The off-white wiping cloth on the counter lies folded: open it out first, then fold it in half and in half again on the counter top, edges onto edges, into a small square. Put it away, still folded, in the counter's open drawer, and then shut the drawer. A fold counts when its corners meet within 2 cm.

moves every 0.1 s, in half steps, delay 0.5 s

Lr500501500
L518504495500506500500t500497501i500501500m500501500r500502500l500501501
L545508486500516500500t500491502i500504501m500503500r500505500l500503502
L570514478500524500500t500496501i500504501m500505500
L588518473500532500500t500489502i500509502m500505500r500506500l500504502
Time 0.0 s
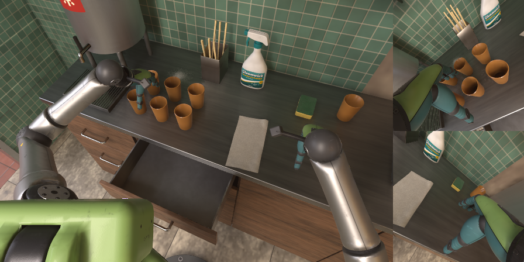C556 R571677349499600499543501590096t515488623i521606624m504606625r487607622l472604602e584668254 L450674412500600500457501410096t515512623i521394624m504394625r487393622l472396602e367664362

L599520470500536500500t500499499i500504500m500502500r500502500l500501501
L599520470500536500500t500498500i500501500m500501500r500504500l500503502
L599520470500534500500t500491501i500504500m500504500r500504500l500503502
L600520469498536499500t500499500i500502500m500503500r500503500l500502501
L599518470499536497500t500498500i500504500m500505500r500505500l501503502
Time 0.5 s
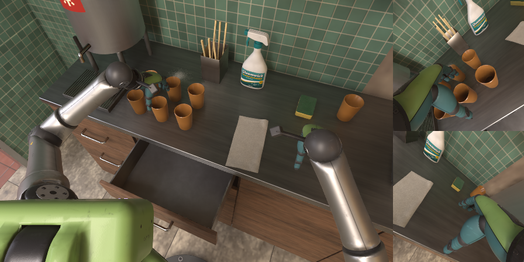C556 R571677349499600499543501590096t515488623i521606624m504606625r487607622l472604602e584668254 L464677408500600500442500419091t515505625i521400626m504398625r487399622l472399604e377669366

L599518470501536498500t500501499i500503500m500505500r500504500l500503501
L597522469500534500500t500499499i500503500m500505500r500505500l500504502
L595526470500534500500t500498499i500504499m500505500r500504500
L584532475501530498500t500497500i500503500m500505500r500504500l500504502
L570538478499522497500t500496500i500504500m500505500r500504500
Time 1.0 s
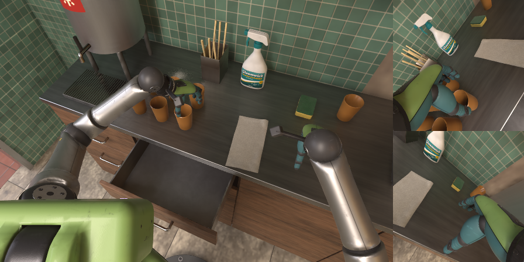C556 R571677349499600499543501590096t515488623i521606624m504606625r487607622l472604602e584668254 L491682399500600500418500443081t515499625i521405626m504402625r488404622l472403606e398675370

L558542482499516497500t500497500i500501500m500501500r500503500l501504501
L554546482501514498500t500489500i500506500m500502500r500504500
L551550483500514500500t500498500i500502500m500503500l500501500
L551552483500514500500t500494500i500503500m500502500r500503500l499500499
L552550485501514498500t500487499i500508500m500506500l499499499
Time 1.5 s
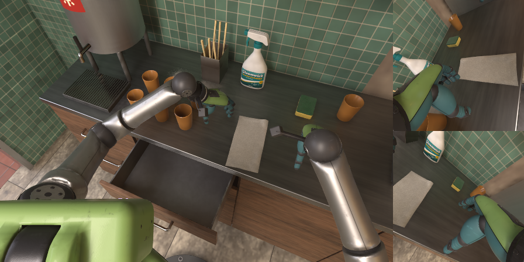C556 R571677349499600499543501590096t515488623i521606624m504606625r487607622l472604602e584668254 L515690392500600500405500469071t515496624i521411626m504410625r488411621l472409609e417678370

L552550485501514498500t499500500i501500500m500501500r500502500l499499499
L547546485500512500500t500493500i500505500m500504500l499499498
L539538487500510500500t500506500i500499500l499499499
L524524492501508498500l500502499
L509510496l500498499
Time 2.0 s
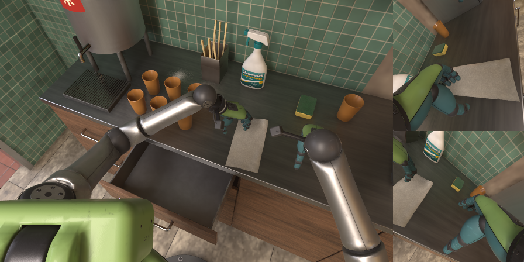C556 R571677349499600499543501590096t515488623i521606624m504606625r487607622l472604602e584668254 L530703387500600500402500483057t515487624i521416625m504414625r488415621l473416611e428682367

hold
L500500500
hold
L500506500
L500518500
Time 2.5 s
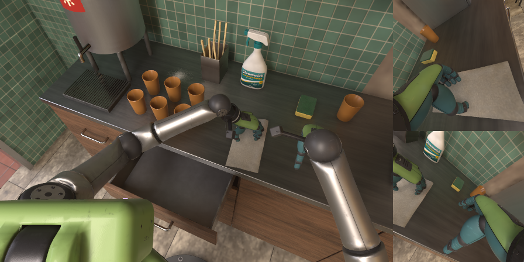C556 R571677349499600499543501590096t515488623i521606624m504606625r487607622l472604602e584668254 L539712385500600500400500491055t515488624i521418626m504418625r488417621l473418610e435684364

L500520500
L500512500
L500506500
L500506500
L500506500
hold
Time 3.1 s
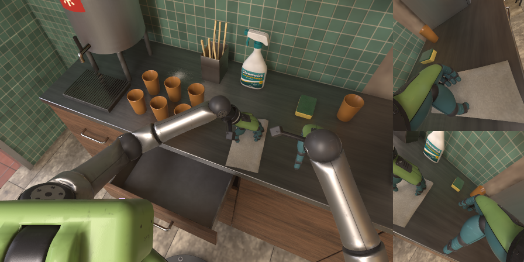C556 R571677349499600499543501590096t515488623i521606624m504606625r487607622l472604602e584668254 L539714385500600500400500491056t515488624i521418626m504418625r488417621l473415609e435685363

Li500499500
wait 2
L498506499499498502500
L497506501499490502500m500499501
L496506500499482502500i500498500
L494508498499472502500
L494508498499466502500m499500500
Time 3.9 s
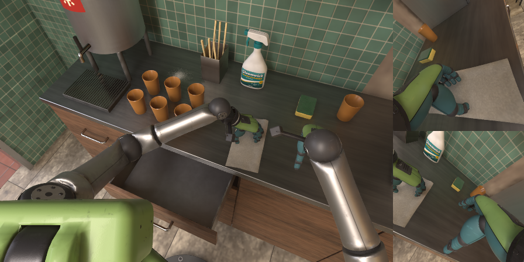C556 R571677349499600499543501590096t515488623i521606624m504606625r487607622l472604602e584668254 L539715385501600500400501491056t515489624i521418625m504418625r488417621l473415609e435685363

L492506497501464503500m499500500
L493506496501464503500
L493506493499464502500t500500501
L493506493499464502500i500500499
L494506491499464502500i500501500m500501501
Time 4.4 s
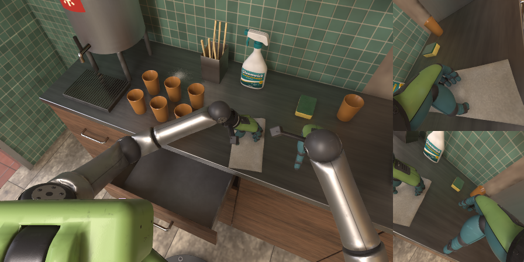C556 R571677349499600499543501590096t515488623i521606624m504606625r487607622l472604602e584668254 L538715384501600500404501472057t515489624i521417625m504417625r488417621l473415609e434688362

L495508490499464502500m500501500
L493506489501464503500t501501500m500502500
L492506486499464502500
L492506486499464502500t502501499
L492506486499464502500
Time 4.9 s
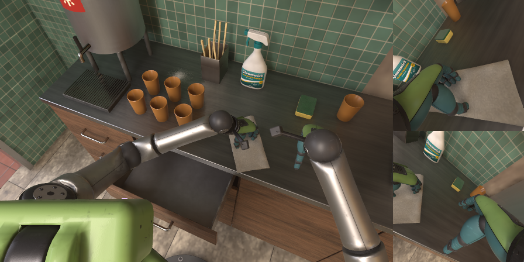C556 R571677349499600499543501590096t515488623i521606624m504606625r487607622l472604602e584668254 L537715383501600500421501439056t514488625i521417625m504416625r488417621l473415609e435691358

L493506484499464502500t502501500
L493506484499464502500t500501500
L492506483499464502500
L492506483499464502500t499500500
L493506481499464502500
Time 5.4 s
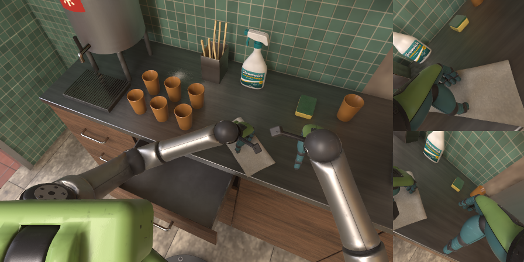C556 R571677349499600499543501590096t515488623i521606624m504606625r487607622l472604602e584668254 L535715379501600500445500416056t515488624i521418625m504417625r488417621l473415609e439695354

L492506479499464502500
L492506479499464502500
L492506479499466502500
L493506481499470502500
L494506487499478502500
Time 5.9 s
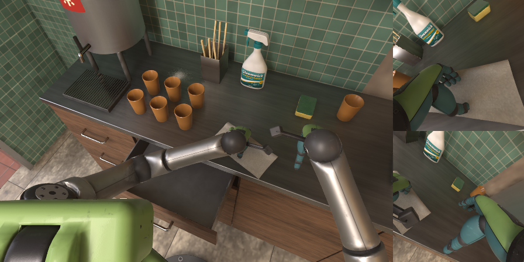C556 R571677349499600499543501590096t515488623i521606624m504606625r487607622l472604602e584668254 L533715375501600500472501404056t515489624i521418625m504417625r488417621l473415609e445697348

L496506491499488502500m500501501
hold
Li500501500
hold
R501504498500498500500t500503501i500497501m500497500r500497500l500498501 L498502499t500497500i500503500m500504500r500503500l500504500
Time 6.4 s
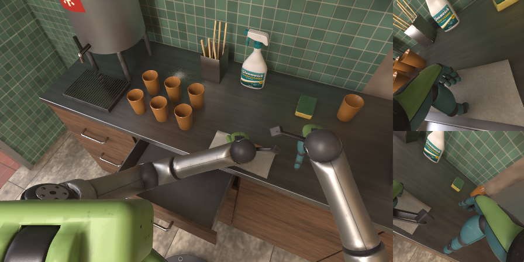C556 R571677349499600499543501590096t515488623i521606624m504606625r487607622l472604602e584668254 L532715371501600501500501400056t515488624i521418625m504418625r488417621l473415609e451699342

R502514494500492500500t500505501i500495501m500495500r500495500l500497502 L498486499t501493500i500504500m500503500r500507500l500507500
R505528489500486500500t500508501i500493501m500492500r500492500l500495503 L496472500t502478497i500511499m500506499
R506540483500480500500t500511500i500489500m500489500r500489500l500493504 L486468500498508499500t503466492i500518497m500509498r500506500l500505500
R505544482501476498500t500512500i500488500m500488500r500488500l501491504 L475474503500518500500t502470492i500517497m500511498r500506500l500505500
R496544488501476498500t500512500i500489500m500488500r500488500l501491504 L473486505500526500500t499511502i500498501m500502501r500503500l500502500
R489544495500480500500t500513500i500488500m500488500r500488500l500491503 L477494502500530500500t498521505m500499501l500501500
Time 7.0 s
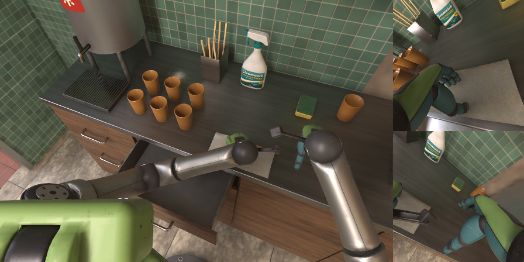C556 R571679348499600499540501591096t515490624i521603625m504604625r488604622l472603603e585669253 L531714370500600501502501400051t515486624i521420625m504420626r488419622l473419609e451698342

R479544503500486500500t500513500i500488500m500488500r500488500l500490501 L476498504499534502500i500491502e451502526
R470538510500492500500t500512500i500489500m500488500r500488500l500487500 L473500505500536500500i500498500m500500501r500501500l500501500e443494535
R461536518500494500500t500501500i500499500m500499500r500494500l500492500 L469500504498534499500t500502501m500501500e439496530
R456536522500494500500t500508499i500496499m500498499r500495500l500494500 L468502501498534499500t500500501m500499500e441500522
R454536521500494500500t500499500i500497500m500497500 L470502502500534500500t500495500i500502500m500501499l500501500
